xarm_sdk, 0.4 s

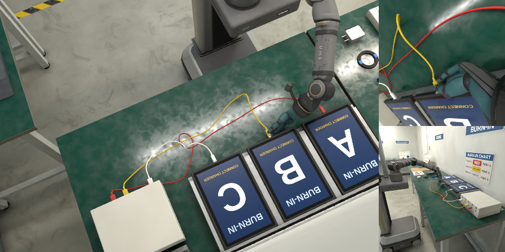R 574 -149 829, 24 -96 -14, -10 12 -99, 0, tips 16 35 103, 19 49 106, 3 47 105. Base. Camera 875 -490 2081, -33 8 -94, 40 91 -7
arm.set_servo_cartesian([573.6, -149.1, 829.2, -98.0, -4.1, -165.1])
arm.set_gripper_position(3)
arm.move_thumb(15.8, 35.2, 103.0)
arm.move_index(18.9, 49.1, 105.5)
arm.move_middle(2.6, 47.0, 105.0)
base.move(0.0, 0.0, 0.0)

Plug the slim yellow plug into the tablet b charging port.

arm.set_servo_cartesian([581.2, -149.8, 831.5, -97.8, -3.9, -164.8])
arm.set_gripper_position(0)
arm.move_thumb(14.8, 55.2, 93.0)
arm.move_index(17.1, 35.9, 100.2)
arm.move_middle(4.6, 34.7, 98.7)
base.move(0.1, 0.0, 0.0)
